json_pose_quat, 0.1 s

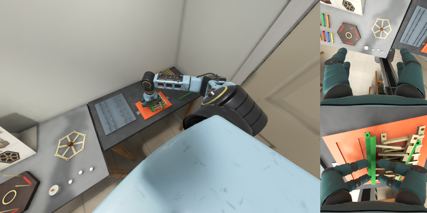R 431 -313 826, 0 0 -100, -40 -92 0, 16, tips 19 -16 109, 19 16 109, -19 16 109, -19 -16 109. L 533 249 1180, 0 0 -100, 0 -100 0, 112, tips 19 66 131, 19 -66 131, -19 -66 131, -19 66 131. Base. Head -47 57. Camera 102 -52 1432, 38 -40 -84, -73 -69 0
{"right": {"position": [0.431, -0.313, 0.826], "rotation": [0.001, -0.979, 0.203, 0.000], "gripper": 0.016, "thumb": [0.019, -0.016, 0.109], "index": [0.019, 0.016, 0.109], "middle": [-0.019, 0.016, 0.109], "ring": [-0.019, -0.016, 0.109]}, "left": {"position": [0.533, 0.249, 1.180], "rotation": [0.000, 1.000, 0.000, -0.001], "gripper": 0.112, "thumb": [0.019, 0.066, 0.131], "index": [0.019, -0.066, 0.131], "middle": [-0.019, -0.066, 0.131], "ring": [-0.019, 0.066, 0.131]}, "base": [0.000, 0.000, 0.000], "head": [-0.814, 0.987]}

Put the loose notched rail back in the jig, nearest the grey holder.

{"right": {"position": [0.431, -0.312, 0.819], "rotation": [0.002, -0.979, 0.202, 0.000], "gripper": 0.013, "index": [0.019, 0.014, 0.108], "middle": [-0.019, 0.016, 0.108], "ring": [-0.019, -0.015, 0.108]}, "head": [-0.813, 0.987]}
